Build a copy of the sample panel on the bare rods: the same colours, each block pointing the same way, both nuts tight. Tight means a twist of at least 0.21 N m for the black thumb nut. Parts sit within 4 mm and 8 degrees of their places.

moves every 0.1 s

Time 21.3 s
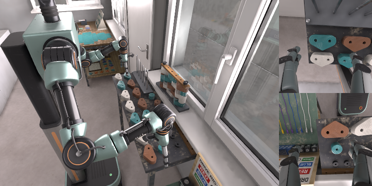C539 R526672359500600500469500595126t500425646i512574647m488574647e455618323 L472672543500600500531500405126t500575645i512426647m488426647e398641528

R499499500 L499499500
R499496500 L499497500
R499490500e500492501 L499491500e501491500
R498482500e500484501 L499482500e500482500
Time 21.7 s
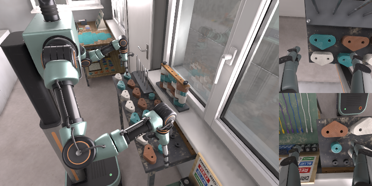C539 R526669359500600500469500595126t500425646i512574647m488574647e455616322 L472670543500600500531500405126t500575645i512426647m488426647e398640528

R498475500e500477500 L499475501e501477501
R498473500e501476499 L498473500e502477502
R499474500e501477500 L498474500e501477501
R499476500e501479501 L499477500e501478500
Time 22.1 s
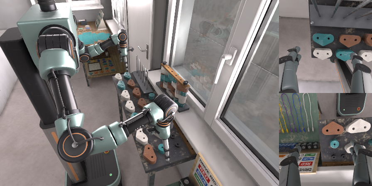C539 R526659359500600500469500595126t500425646i512574647m488574647e456606322 L472659543501600500531500405126t500575645i512426647m488426647e399630529

R499477500e501479501 L499477500e501478500
R499478500e500480501 L499478500e501479500
R499481500e499482502 L499482500e500480499
R498488500e498487504 L498489501e499483497
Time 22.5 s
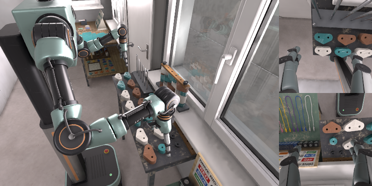C539 R526651359500600500469500595126t500425646i512574647m488574647e456597322 L472651543500600500531500405126t500575645i512426647m488426647e399621529

L498496500
hold
hold
hold
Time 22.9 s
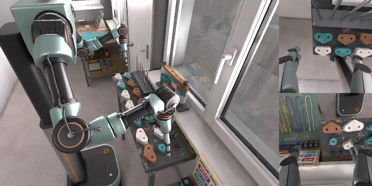C539 R526650359500600500469500595126t500425646i512574647m488574647e455596323 L472650543500600500531500405126t500575645i512426647m488426647e398619528

hold
R499498500 B499502503
B497508511
B493517524
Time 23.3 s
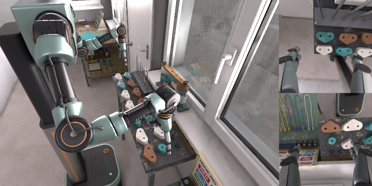C539 R527651361500600500467500595126t500425646i512574647m488574647e456596324 L470650544500600500533500405126t500575645i512426647m488426647e396619529

B489527538
B485536551
B482544562
B480548568
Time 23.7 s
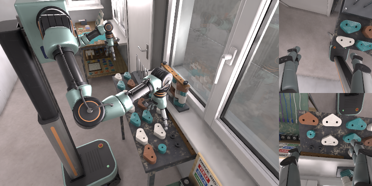C539 R524650397500600500452500588126t500425646i512574647m488574647e460596345 L438650569500600500548500412126t500575645i512426647m488426647e372618540

B477552575
B476553577
B477552576
B478551574
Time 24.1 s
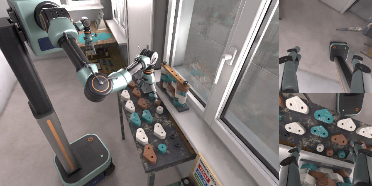C539 R512650443500600500434500575126t500425646i512574647m488574647e461595378 L390650592500600500566500425126t500575645i512426647m488426647e332619549

B480545566
B482540559
B486533548
B490525535
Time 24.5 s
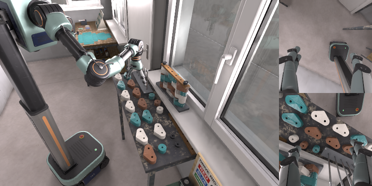C539 R496650475500600499423501564126t500425646i512574647m488574647e456596404 L351651602501600500577499436126t500575645i512426647m488426647e300619550

B494515522
L503498498
hold
hold
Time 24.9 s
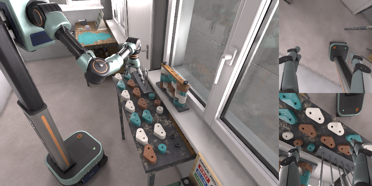C539 R494650479500600500421500562126t500425646i512574647m488574647e455596410 L347650602501600500579500438126t500575645i512426647m488426647e294619549

hold
hold
hold
hold
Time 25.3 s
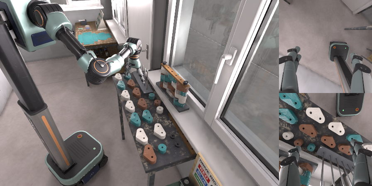C539 R494650479500600500421500562126t500425646i512574647m488574647e455596409 L347650602500600500579500438126t500575645i512426647m488426647e294619549

hold
hold
hold
hold
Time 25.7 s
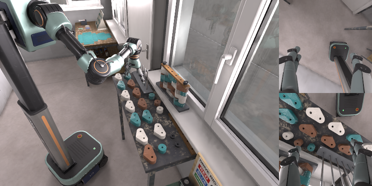C539 R494650479500600500421500562126t500425646i512574647m488574647e455596410 L347650602500600500579500438126t500575645i512426647m488426647e294619549

hold
hold
hold
Rt500501500i500499500m500499500
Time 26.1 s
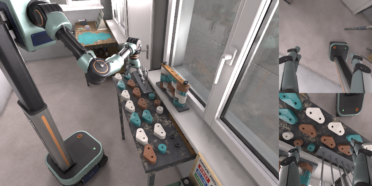C539 R494650479500600500421500562126t500425646i512574647m488574647e455596410 L347650602500600500579500438126t500575645i512426647m488426647e294619549

R498500501500502500500t500509500i500491500m500491500
R496501504500505500500t500512500i500488500m500488500
R493502508500509500500t500511499i500489499m500489499
R492503511500512500500t500508499i500490499m500490499
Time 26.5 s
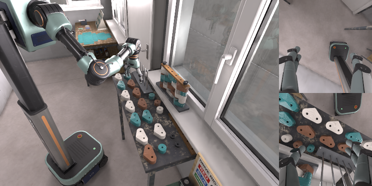C539 R492651481500600500427500569105t500438645i512560647m488560647e453599412 L347650602500600500579500438126t500575645i512426647m488426647e294619549

R490503514500515500500t500506500i500489500m500489500
R488504516500517499500t500506500i500488500m500488500
R487505517500518499500t500506500i500489500m500489500
R487505518500518500500t500507500i500495500m500495500
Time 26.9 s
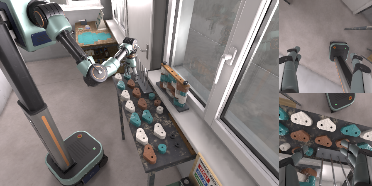C539 R488653488500600500447500585084t500446646i512547646m488547646e448607420 L347650602500600500579500438126t500575645i512426647m488426647e294619549

R487505518500518500500t500508500i500496500m500496500
R488505519500519500500i500499500m500499500
R488505518500519500500t500505501i500492500m500492500
R488504518500518500500t500501500i500499500m500499500
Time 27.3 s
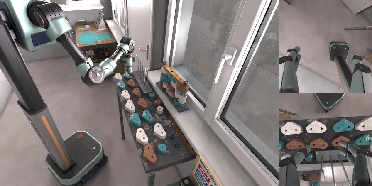C539 R483656496500600500471500596072t500453646i512542647m488542647e441615430 L347650602500600500579500438126t500575645i512426647m488426647e294619549

R488505517500518500500t500502500i500497500m500497500
R488505517500519500500t500513498i500492499m500492499
R489505517500518500500t500502500i500502500m500502500
R489505517500518499500
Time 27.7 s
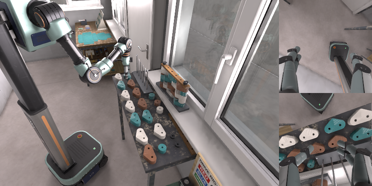C539 R479658503499600499495500600061t500460645i512538646m488538646e435619440 L347650602500600500579500438126t500575645i512426647m488426647e294619549

R488505518500518499500
R488504517500518500500
R488504517500518500500
R488505517500518500500
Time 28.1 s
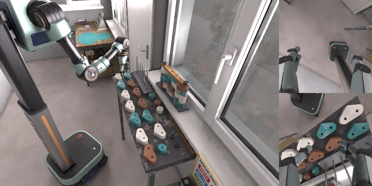C539 R473661511500600499525501597071t500456646i512544647m488544647e428622449 L347650602500600500579500438126t500575645i512426647m488426647e294619549

R488505517501518500500
R488505517501519500500
R488505518500518499500
R488506519500518499500
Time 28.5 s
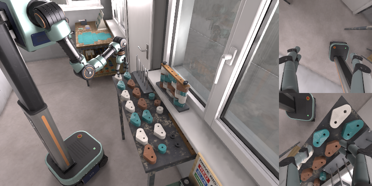C539 R468663519500600500550500587071t500455646i512544647m488544647e421623457 L347650602500600500579500438126t500575645i512426647m488426647e294619549

R488506519500518500500
R488507519500519500500
R488507519500519500500
R488507518500518500500
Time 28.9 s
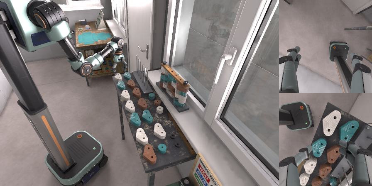C539 R463667528500600499572501570071t500455646i512544647m488544647e416623466 L347650602500600500579500438126t500575645i512426647m488426647e294619549

R489507518501518500500
R489507517501518500500
R489509517500518500500
R489511518500518500500
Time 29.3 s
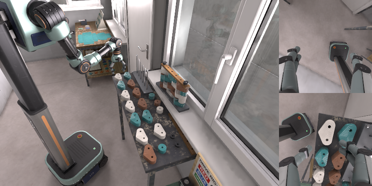C539 R459670535499600499586501551071t500455646i512544647m488544647e411621472 L347650602500600500579500438126t500575645i512426647m488426647e294619549

R491511515500515499500
R494508509500509499500
R498502502501503500500
R500499499501501500500
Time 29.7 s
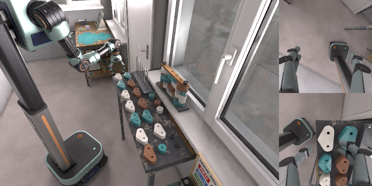C539 R456673539500600500592500538071t500455646i512544647m488544647e409620475 L346650602500600500579500438126t500575645i512426647m488426647e294619549

hold
hold
hold
hold
R500499498
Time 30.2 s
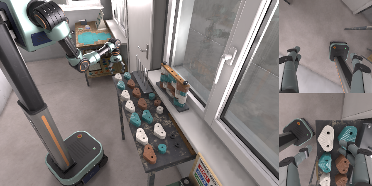C539 R456673539500600500593500538071t500455646i512544647m488544647e409620475 L347650602500600500579500438126t500575645i512426647m488426647e294619549

hold
hold
R499499498
hold
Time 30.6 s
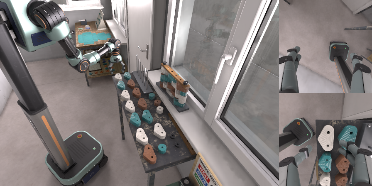C539 R456673539500600500593500538071t500455646i512544647m488544647e409620475 L347650602500600500579500438126t500575645i512426647m488426647e294619549

hold
R500501500501501501500t500502500i500498500m500498500
R499504500503503501500t500512498i500490499m500490499
R499508501504504501500t500503500i500497500m500497500
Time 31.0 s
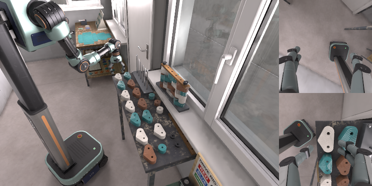C539 R456675539499600502594500535060t500462645i512539646m488539646e410620474 L347650602500600500579500438126t500575645i512426647m488426647e294619549

R498511500504504501500t500514498i500488499m500488499
R499512501503503501500t500497501i500501501m500501501
R499512500502502501500t500496500
R500510500
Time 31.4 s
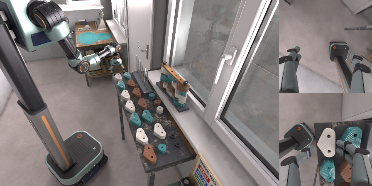C539 R456680540498600506595500532059t500461645i512538647m488538647e410621473 L347650602500600500579500438126t500575645i512426647m488426647e294619549

R500507499501501500500t500497500
R500503499
hold
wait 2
R500500499
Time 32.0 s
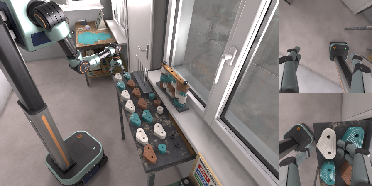C539 R456681540498600506595500531062t500460645i512539647m488539647e410621472 L347650602500600500579500438126t500575645i512426647m488426647e294619549

R500501499
R500503499
R500504498
R500505498
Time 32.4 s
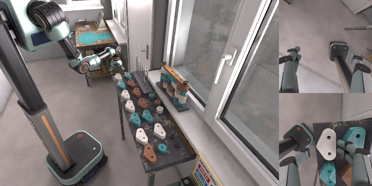C539 R456683540498600506595500531062t500460645i512539647m488539647e410621472 L347650602500600500579500438126t500575645i512426647m488426647e294619549

R500505498
R501505499
R501504499
R500503499
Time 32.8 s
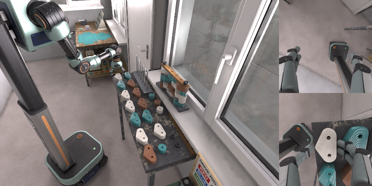C539 R456685540498600506595500531062t500459645i512539647m488539647e411621472 L347650602500600500579500438126t500575645i512426647m488426647e294619549

R499503498
hold
hold
R500499499
hold
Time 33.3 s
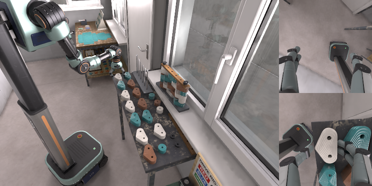C539 R456686540498600506595500531062t500459645i512539647m488539647e411621472 L347650602500600500579500438126t500575645i512426647m488426647e294619549

Rt500503500i500497499m500497499
Rt500505500i500495499m500495499
Rt500505500i500495500m500495500
Rt500505500i500495500m500501500
Ri500498500m500498500
Rt500512498i500492499m500491499
Rt500520495i500485497m500484497
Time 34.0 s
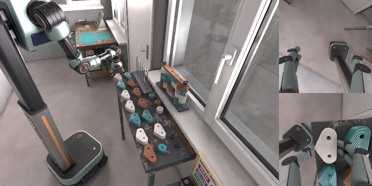C539 R456686540498600506595500531053t500465646i512535647m488535647e411621472 L347650602500600500579500438126t500575645i512426647m488426647e294619549

Rt500522494i500482496m500483496
Rt500523494i500481496m500481496
Ri500481496
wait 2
R500491499500498500500
R500483498501497500500
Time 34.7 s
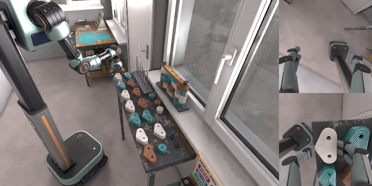C539 R456684540498600507595500533052t500465645i512535646m488534646e411621472 L347650602500600500579500438126t500575645i512426647m488426647e294619549

R502475498501494499500
R503472496501490498500
R505471495501485497500
R507473494501482497500
